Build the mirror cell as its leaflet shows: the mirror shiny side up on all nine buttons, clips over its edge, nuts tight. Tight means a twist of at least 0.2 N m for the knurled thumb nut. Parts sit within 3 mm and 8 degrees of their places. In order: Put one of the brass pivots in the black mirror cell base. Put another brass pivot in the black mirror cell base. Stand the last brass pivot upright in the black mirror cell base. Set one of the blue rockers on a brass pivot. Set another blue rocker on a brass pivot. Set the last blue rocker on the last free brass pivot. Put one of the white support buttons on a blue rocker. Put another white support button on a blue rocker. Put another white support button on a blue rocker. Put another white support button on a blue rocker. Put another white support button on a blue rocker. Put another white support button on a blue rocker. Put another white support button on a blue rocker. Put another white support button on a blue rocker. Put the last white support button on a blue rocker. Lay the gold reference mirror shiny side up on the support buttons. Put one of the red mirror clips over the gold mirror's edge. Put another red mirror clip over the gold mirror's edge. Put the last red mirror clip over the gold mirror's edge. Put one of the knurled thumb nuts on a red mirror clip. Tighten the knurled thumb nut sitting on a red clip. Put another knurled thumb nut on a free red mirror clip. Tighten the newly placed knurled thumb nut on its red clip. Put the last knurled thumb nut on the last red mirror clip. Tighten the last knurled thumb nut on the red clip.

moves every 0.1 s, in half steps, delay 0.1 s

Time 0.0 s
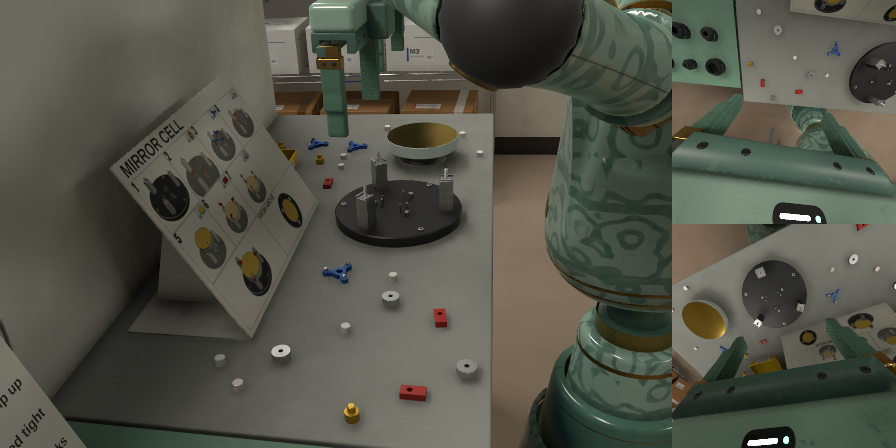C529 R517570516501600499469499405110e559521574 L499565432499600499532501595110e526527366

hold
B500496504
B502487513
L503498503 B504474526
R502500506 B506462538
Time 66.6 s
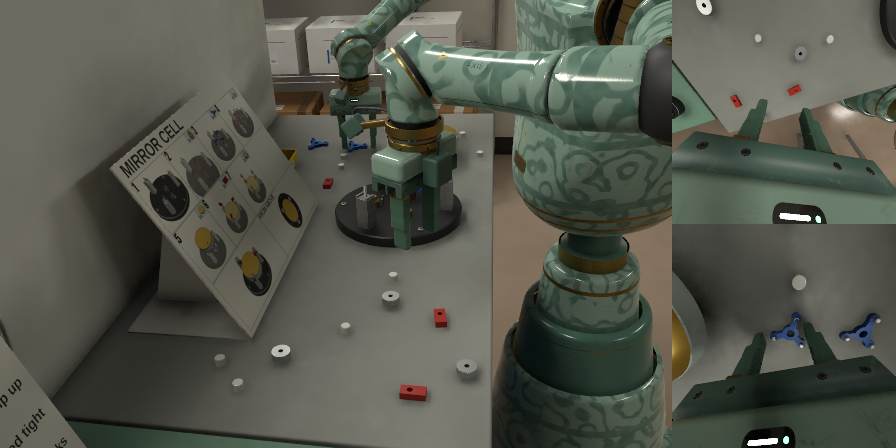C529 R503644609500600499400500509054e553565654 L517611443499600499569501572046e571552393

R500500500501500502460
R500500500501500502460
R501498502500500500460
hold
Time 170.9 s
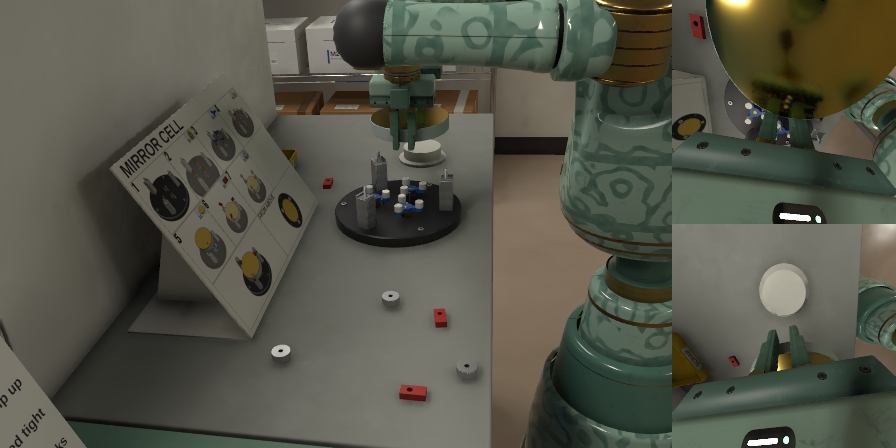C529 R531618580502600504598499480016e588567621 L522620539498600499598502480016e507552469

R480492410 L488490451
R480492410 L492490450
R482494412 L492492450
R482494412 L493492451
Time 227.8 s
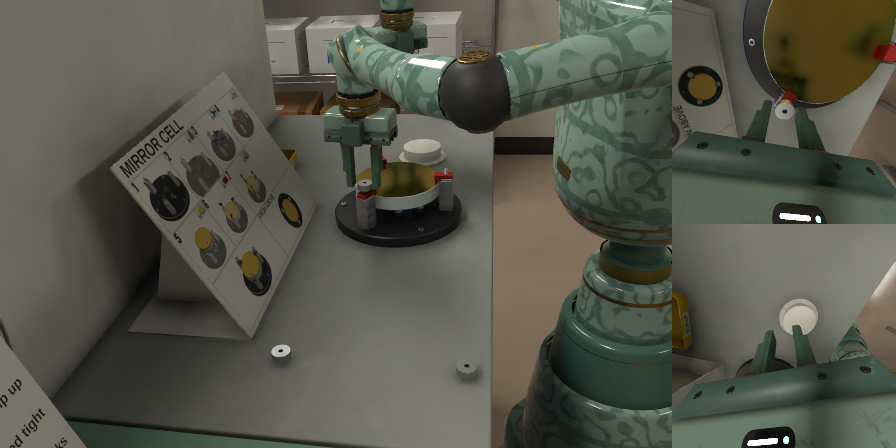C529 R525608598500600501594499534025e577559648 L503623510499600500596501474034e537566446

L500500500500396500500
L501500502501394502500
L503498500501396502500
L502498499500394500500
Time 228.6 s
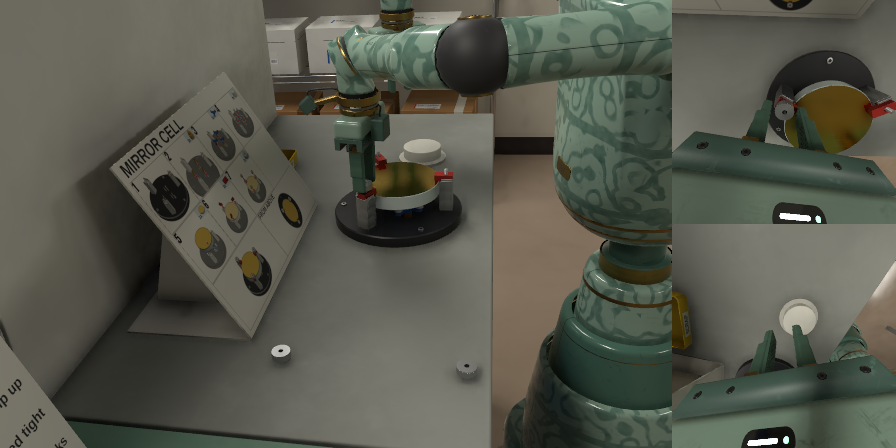C529 R525608598500600501594499534025e577559648 L501623510499600499530501595034e537555446

L501498502500396500500
L503498500500402500466
L502498499500438500500
L500498500500486500500
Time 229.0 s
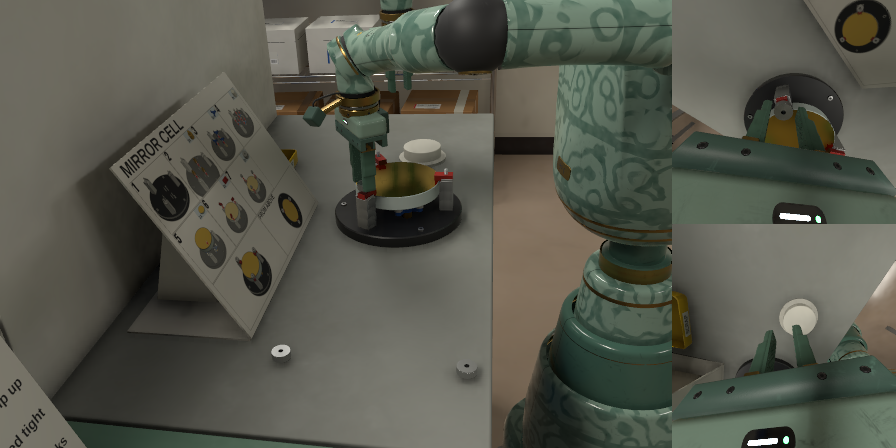C529 R525608598500600501594499534025e577559648 L501623509500600498457502590024e537549448

L500500500500542500500
L500500500501584502500
L500500500500604500500
L502498499500608500500
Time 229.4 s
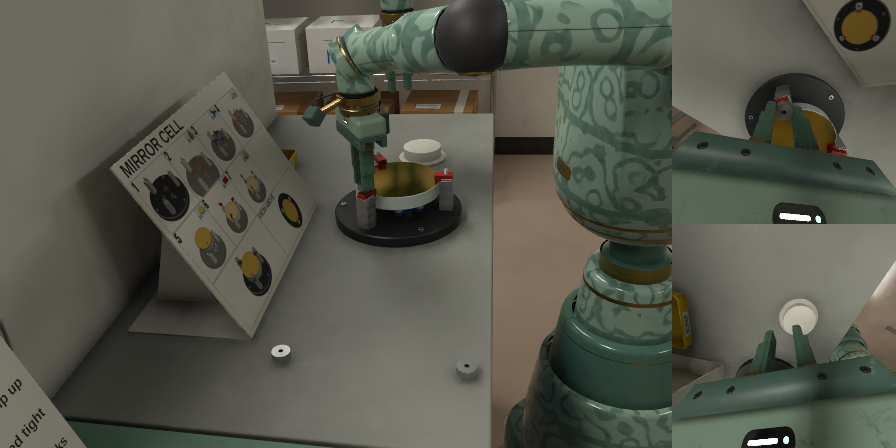C529 R525608598500600501594499534025e577559648 L501623509500600498476501597024e537551448

L502498499500606500500
L502498499500606500500
L502498499500606500500
L500498497500606500500
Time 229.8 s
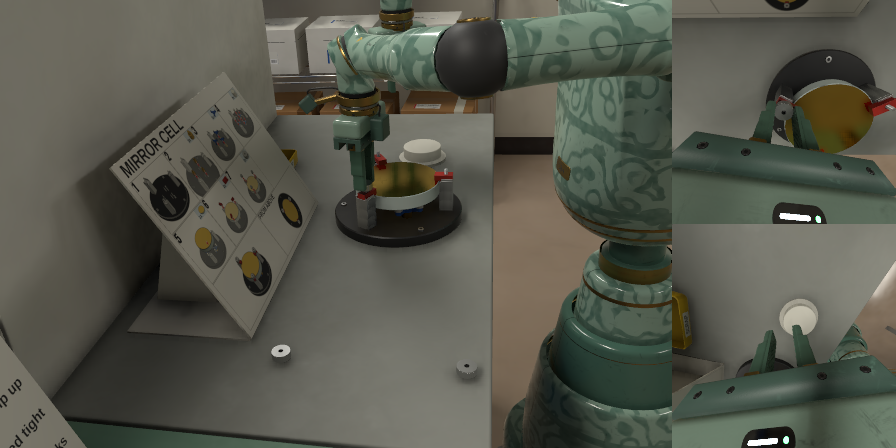C529 R525608598501600501594499534025e577559648 L502623510499600499551501586024e537557446

L500498497500606500500
L500500497500606500500
L500500497500606500500
L500500497500606500500
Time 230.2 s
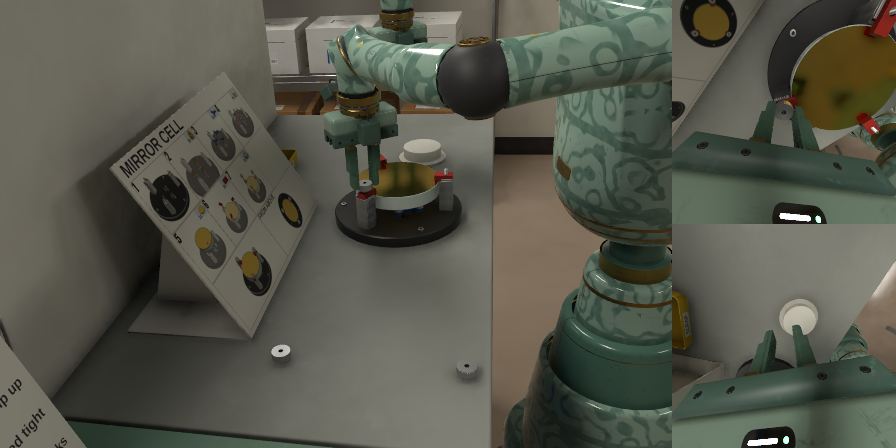C529 R525608598500600501594499534025e577559648 L503623511499600500597501526024e537563445

L499500496500606500500
L499500496498606501500
L497500497498606501500
L497500497498606501500
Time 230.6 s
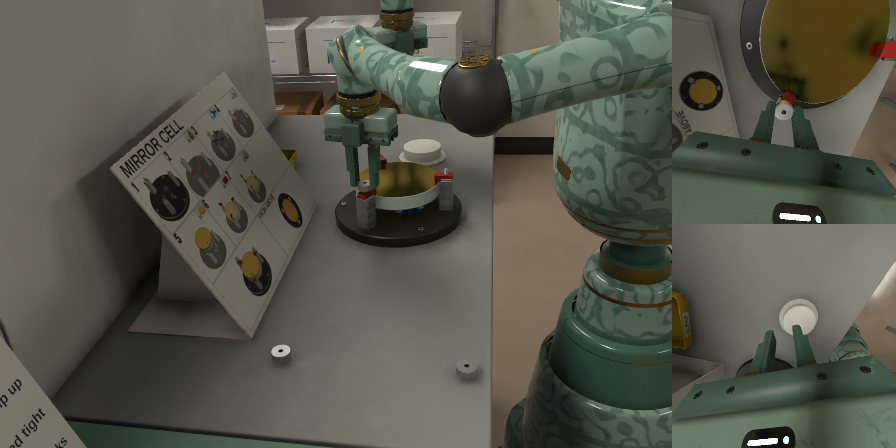C529 R525608598500600501594499534025e577559648 L504623510499600501588501452024e538568445

L497500497500606500500
L497500497500606500500
L499500498501606502500
L499500498500606503500
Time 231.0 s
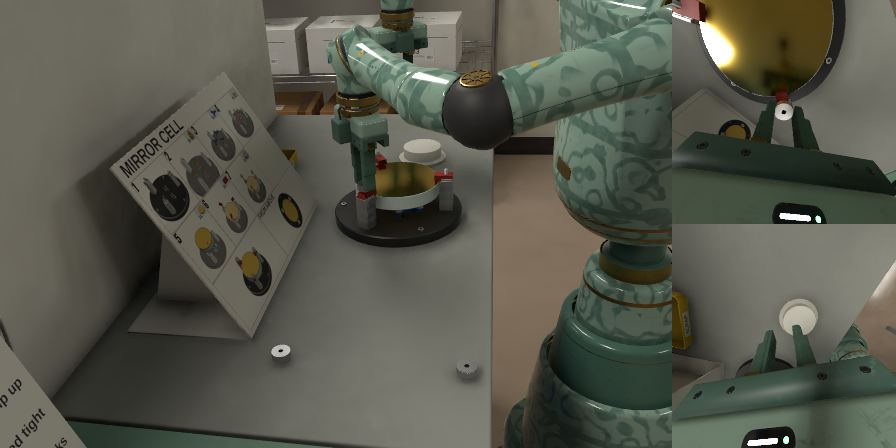C529 R525608598500600501594499534025e577559648 L504623509501600501530501404024e538573446

L497500500500606503500
L497500500500606500500
L499498498500606500500
L499498498500606500500
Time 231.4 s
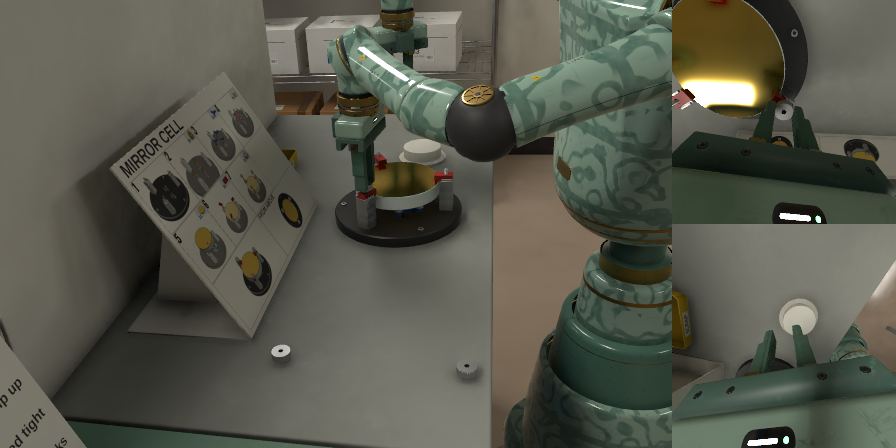C529 R525608598500600501594499534025e577559648 L504623508501600501455501411024e539578447

L499498498501606502500
L499498498501606502500
L499498498500606500500
L499498498500600500500
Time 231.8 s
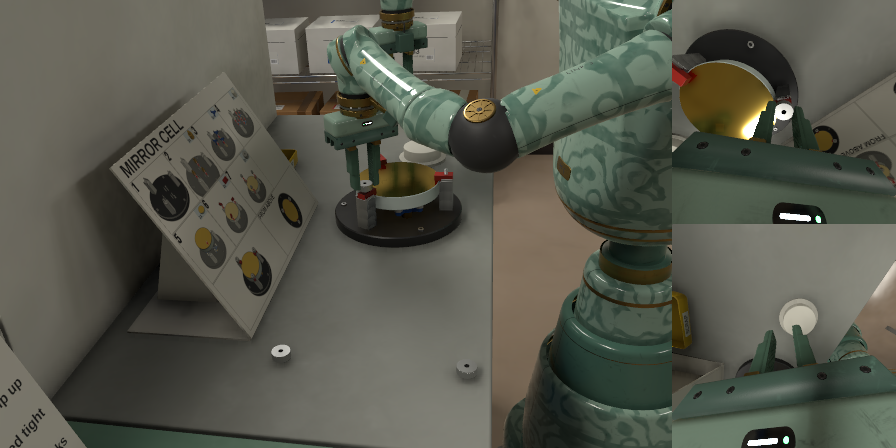C529 R525608598500600501594499534025e577559648 L503623508501600500406501467024e541582448

L499498498500564500500
hold
hold
hold
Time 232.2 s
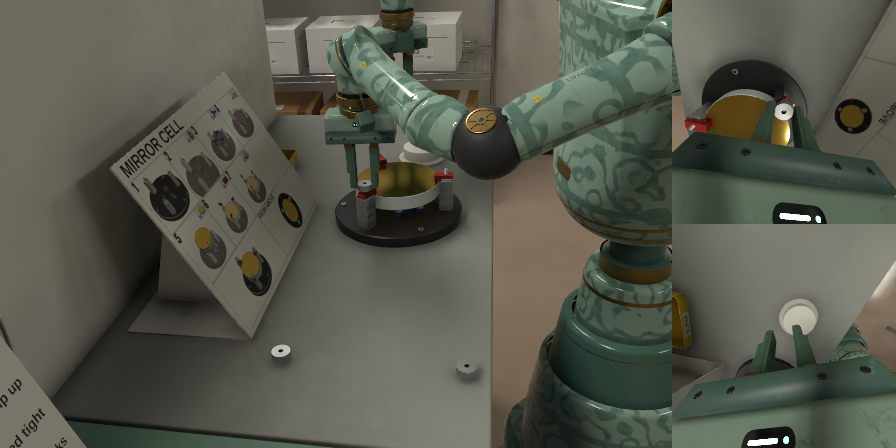C529 R525608598500600501594499534025e577559648 L502623508501600499401501515024e542585450

L500500500500500500500
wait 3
L500500500500496500515
L499500498500486500510
L500500500500450500500
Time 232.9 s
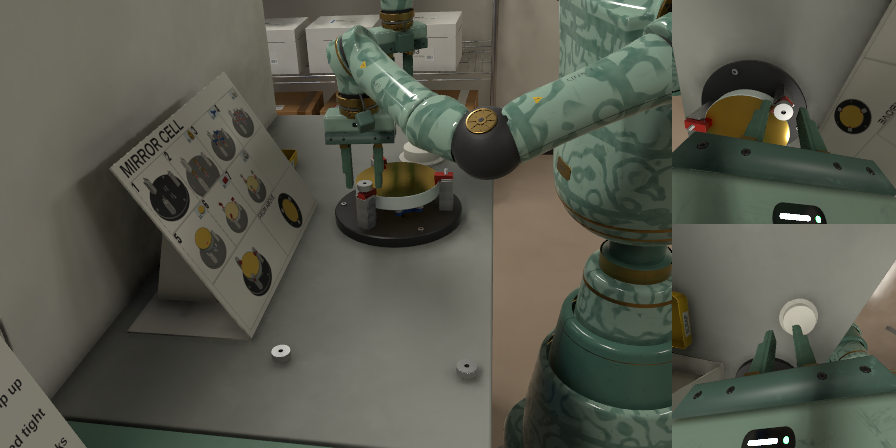C529 R525608598500600501594499534025e577559648 L502623508501600499401501513039e542585450

L501500502500416500500
L503500500500398500500
L502498499500394500500
L500498500500394500500
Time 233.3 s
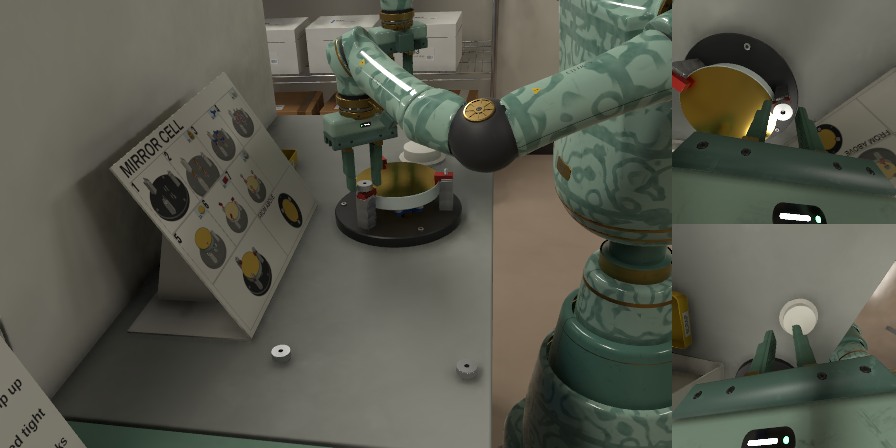C529 R525608598500600501594499534025e577559648 L503624507502600500410501456034e540581448

L500498500500392500500
L503498500500394500500
L503498500500394500500
L500498500500396500500
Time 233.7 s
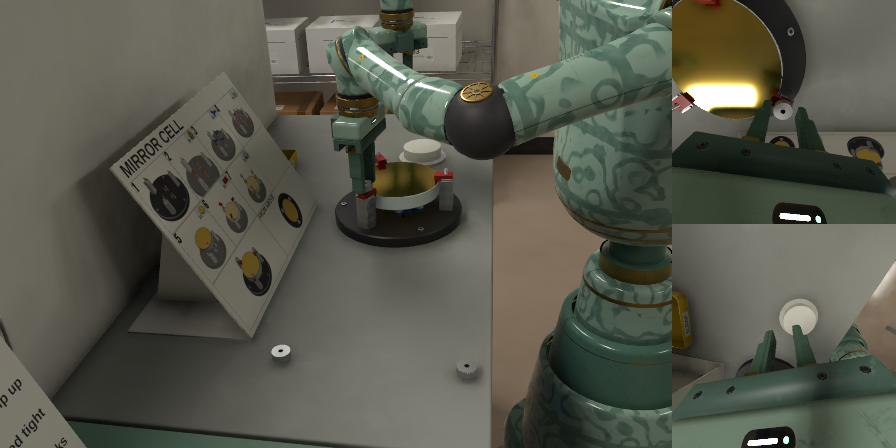C529 R525608598500600501594499534025e577559648 L504623508501600501468501405034e539576447

L500498500498394501500
L500500500498394501500e497484497
L500498500500396500500
L502498499500396500500
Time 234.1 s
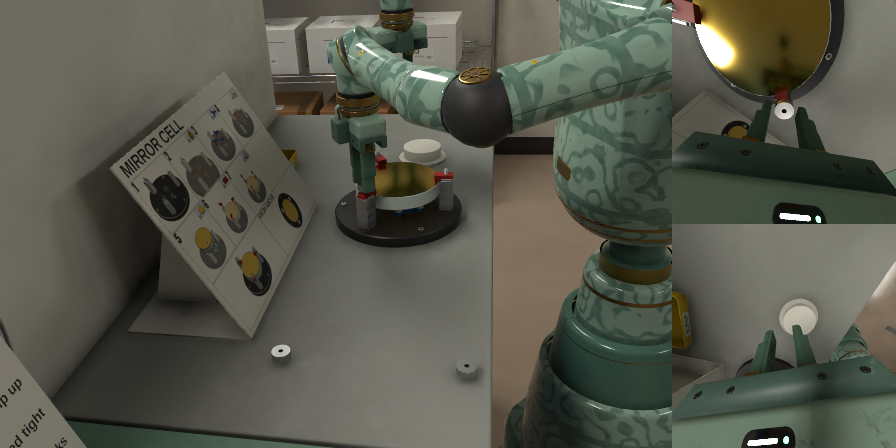C529 R525608598501600501594499534025e577559648 L504624509500600501543501410034e538571446

L503498500501394502500
L503500500500394500500
L500498500500394500500
L500498500500396500500
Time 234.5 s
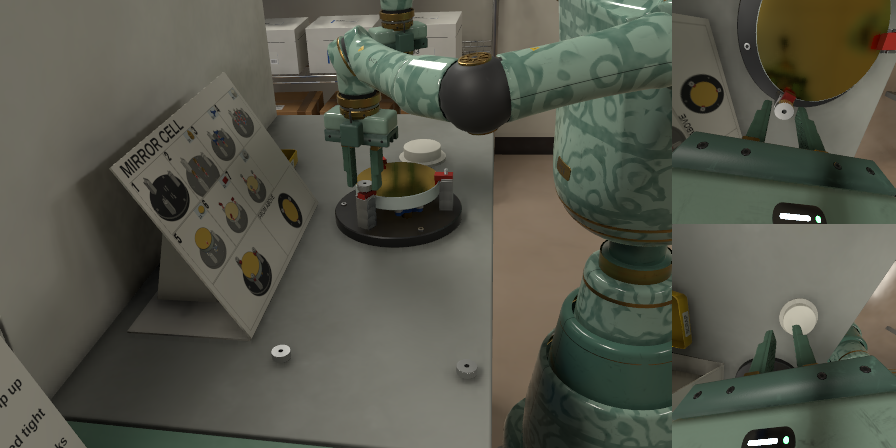C529 R525608598500600501594499534025e577559648 L503623510499600500594501465034e537567445

L503500500500394500500
L502500499500394500500
L502498499500396500500
L500498500500394500500
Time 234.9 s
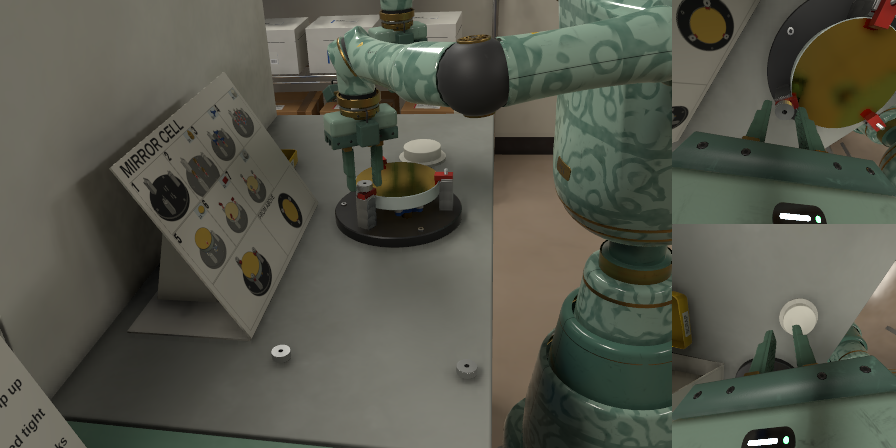C529 R525608598500600501594499534025e577559648 L502624510499600499592502539034e537562446

L500498500501394502500
L502500499501394502500
L502498499500394500500
L500498500500394500500
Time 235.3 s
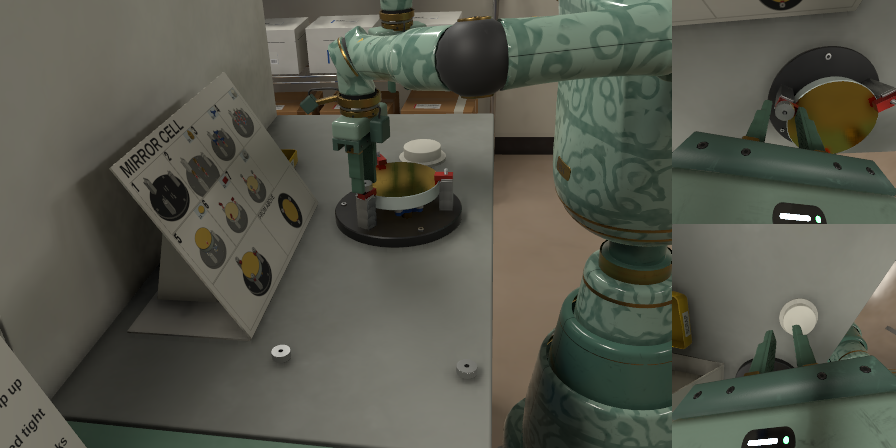C529 R525608598500600501594499534025e577559648 L502624510499600499539502592034e537556446

L500498500500394500500
L503498500502396499500
L502498499501402502466
L502498499500438500500
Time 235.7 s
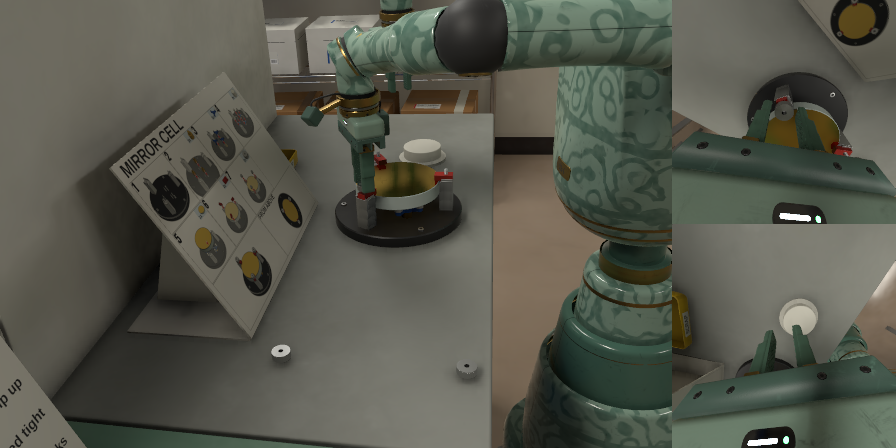C529 R525608598500600501594499534025e577559648 L501623509500600499464501593034e537550448

L502498499500486500500
L502498499500542500500
L502498499500584500500
L502498499500604500500
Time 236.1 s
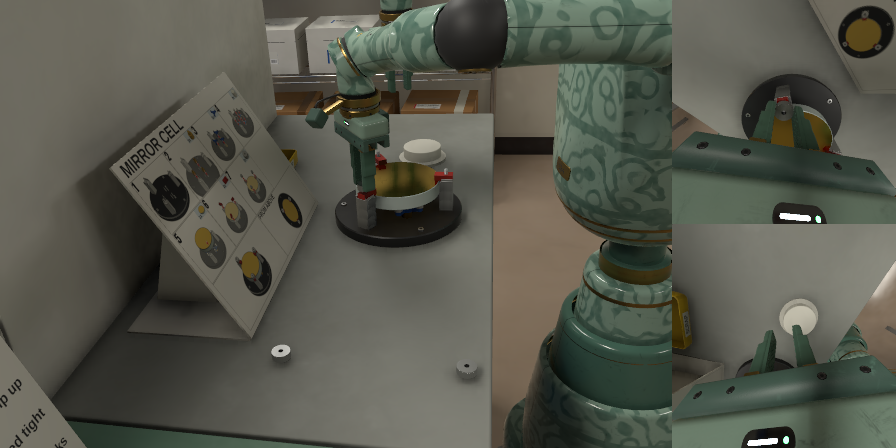C529 R525608598501600501594499534025e577559648 L501623509500600499467501594024e537549448

L502500499500606500500
L502500499500606500500
L502500499500604500500
L500500497500606500500
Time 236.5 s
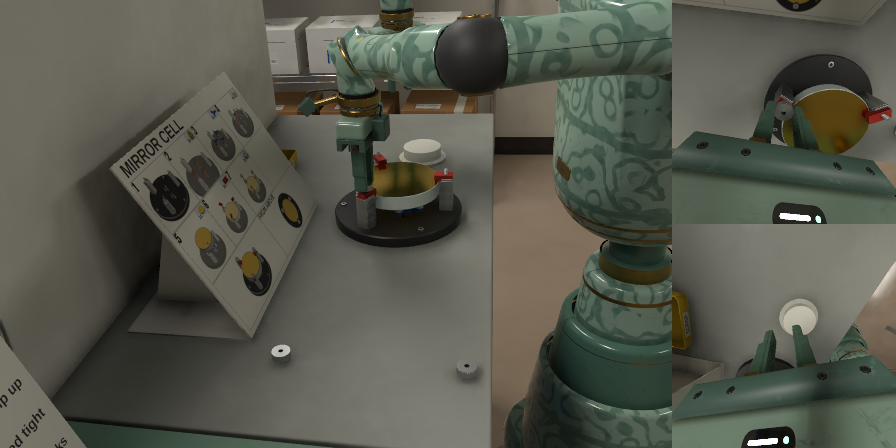C529 R525608598500600501594499534025e577559648 L502623510499600499542501591024e537555446

L500500497500606500500
L500500497500606500500
L500500497500606500500
L500500497498604501500
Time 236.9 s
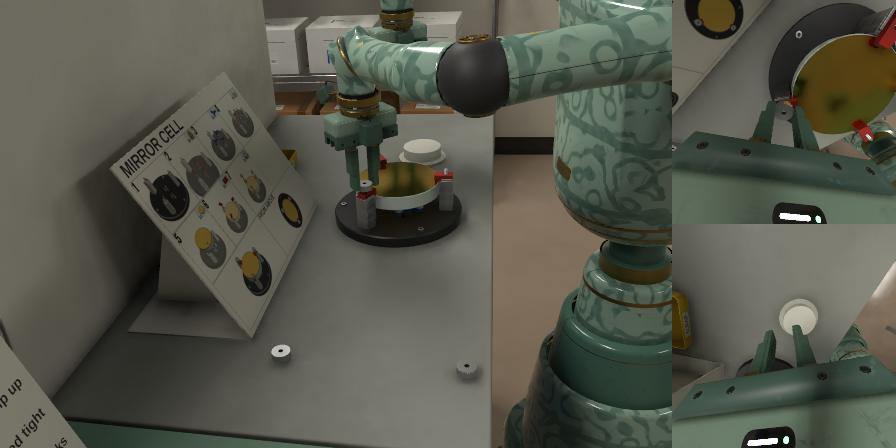C529 R525608598500600501594499534025e577559648 L503624511499600500593501537024e537561445

L500500497498608501500
L500498497498608501500
L500498497500606500500
L499500498500604500500
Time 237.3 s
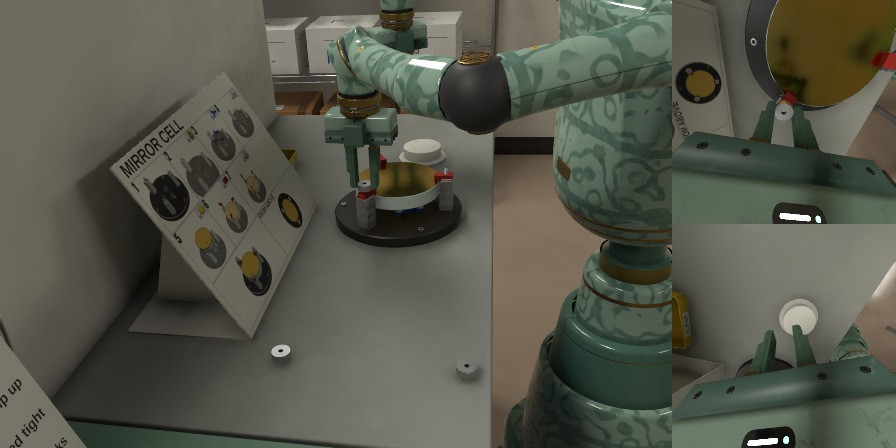C529 R525608598501600501594499534025e577559648 L504624510499600501592501461024e537567445

L497500497500606500500
L497498497498608501500
L497498497498604501500
L497498497501604502500
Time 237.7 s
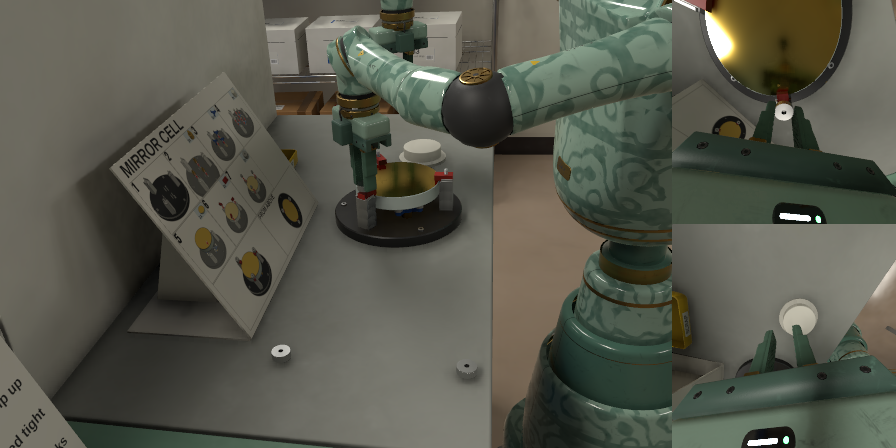C529 R525608598500600501594499534025e577559648 L504624509501600501539501408024e538572446

L497498497501606502500
L497498497501606502500
L499498498500606503500
L499498498500604503500
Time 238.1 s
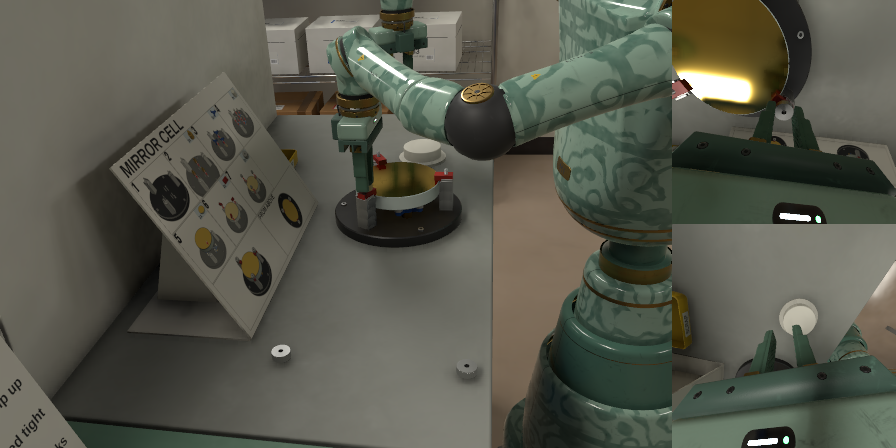C529 R525608598500600501594499534025e577559648 L504624508501600501464501407024e539576447

L499498498500604500500
L499498498500606500500
L499498498500606500500
L499498498500608500500
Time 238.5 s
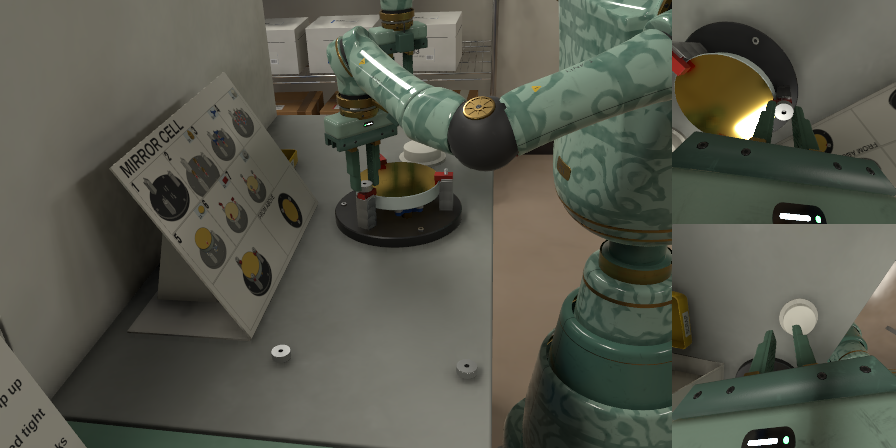C529 R525608598500600501594499534025e577559648 L503624508502600500409502458024e540581448

L499498498500600500500
L499498498501562502500
L499498498501524502500
hold
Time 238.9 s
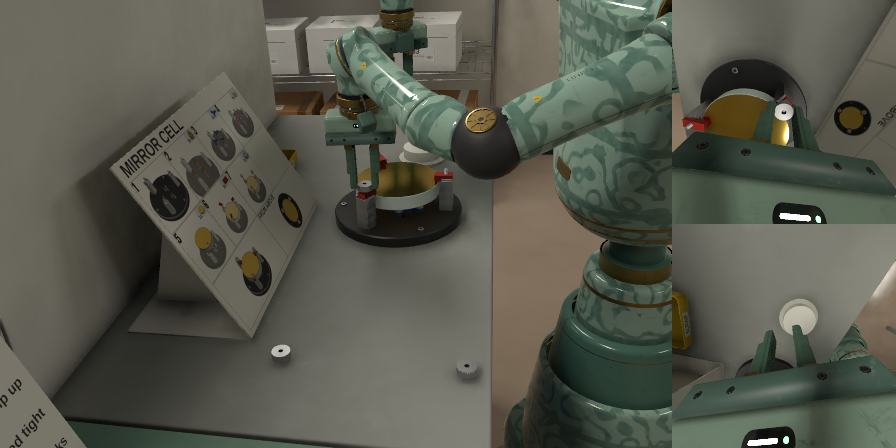C529 R525608598500600501594499534025e577559648 L502624508501600500401501514024e541584449

hold
L500500500500500500500
hold
hold
hold
L500500500500500500500
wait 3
L500500500500498500514
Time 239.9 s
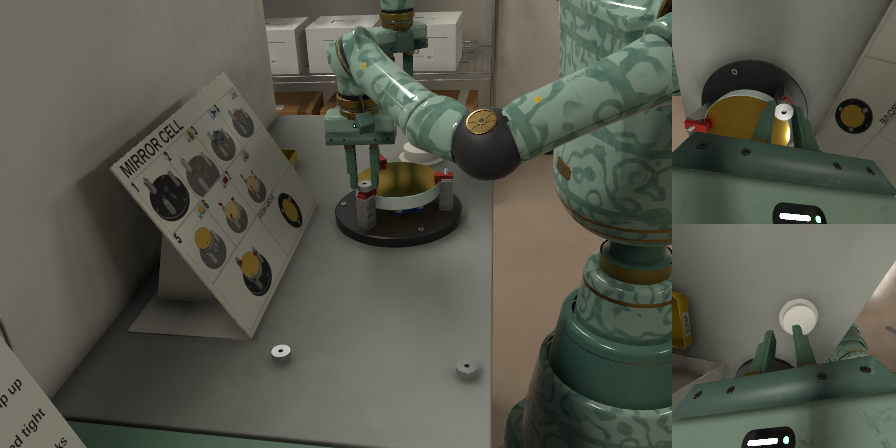C529 R525608598500600501594499534025e577559648 L502624508501600500401501515024e542585449

L500500500500494500510
L500500500498484501500
L501498502498452501500
L501498502500416500500
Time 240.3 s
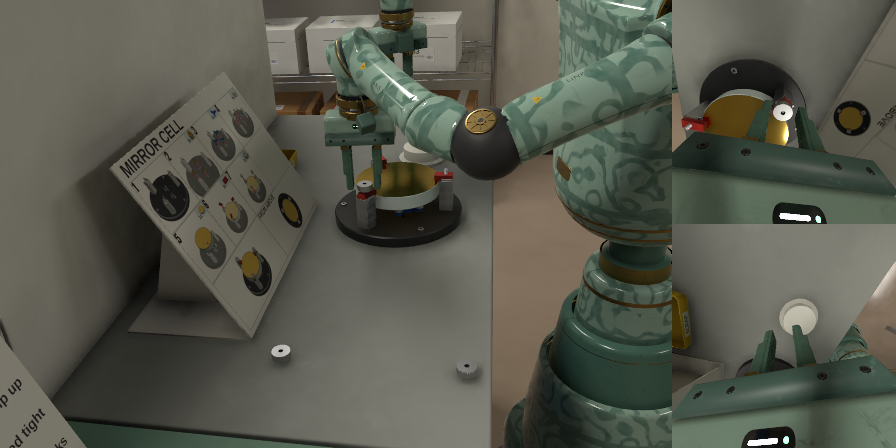C529 R525608598501600501594499534025e577559648 L502624507501600499400501510034e541584449

L500498500500398500500
L500500500500394500500
L502498499500394500500
L502498499500392500500
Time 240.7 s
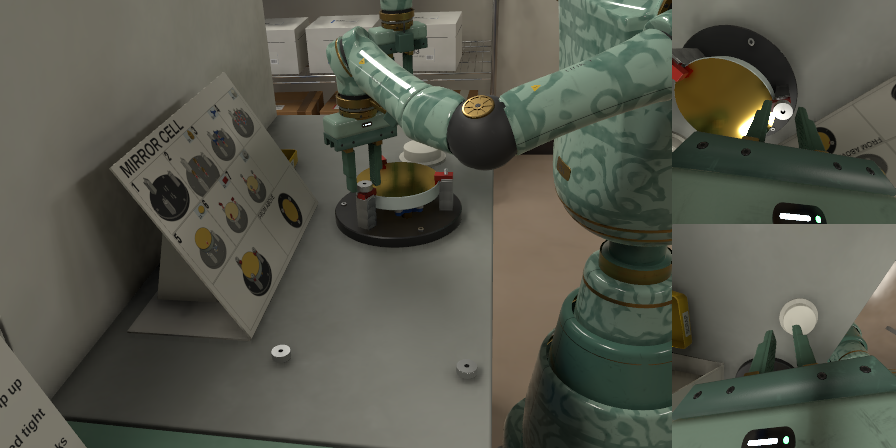C529 R525608598500600501594499534025e577559648 L503624508501600500416501446034e540580448

L502498499501396502500
L502498499501396502500
L502498499500394500500
L500498500500394500500
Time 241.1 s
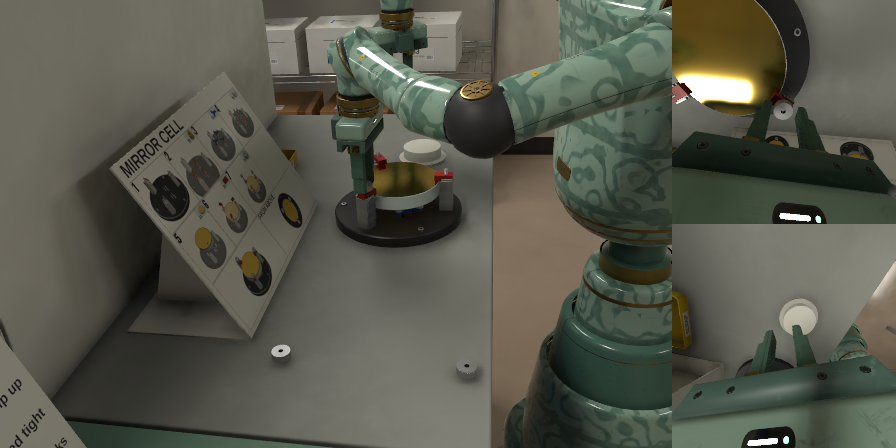C529 R525608598500600501594499534025e577559648 L504624508500600501478501403034e539575446

L500500500500392500500
L500500500500394500500
L500498500500394500500
L503498500500394500500
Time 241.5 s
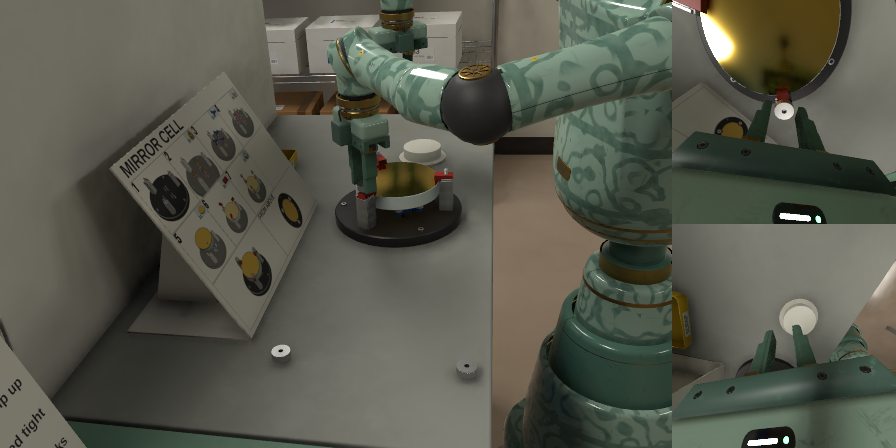C529 R525608598500600501594499534025e577559648 L504624509499600501552501414034e538570446

L502498499500394500500
L502500499500394500500
L500498500500394500500
L500498500500394500500
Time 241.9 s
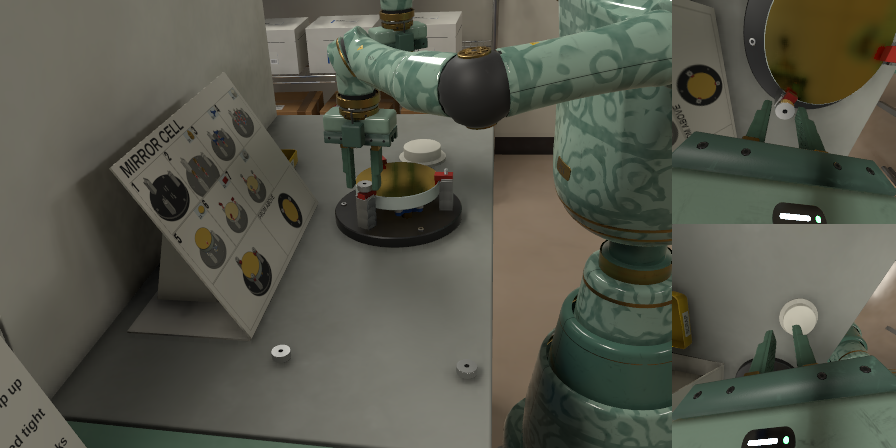C529 R525608598500600501594499534025e577559648 L503624510499600500597501475034e537564445

L500500500500394500500
L503500500501394502500
L503498500501394502500
L502498499500394500500
